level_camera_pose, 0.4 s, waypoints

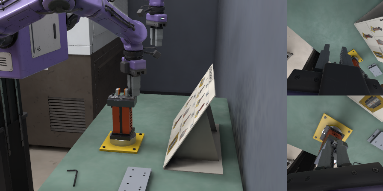R -34 388 1227, 0 100 0, 52 0 -85, 14. L 55 261 1532, 0 100 0, 50 0 -87, 28. Base. Camera 593, 0 31 95, 100 0 0
R491597557500600500552500415014 L514565633500600500550500413028 B500500500

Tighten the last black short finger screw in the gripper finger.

R491597557500600500556500417000
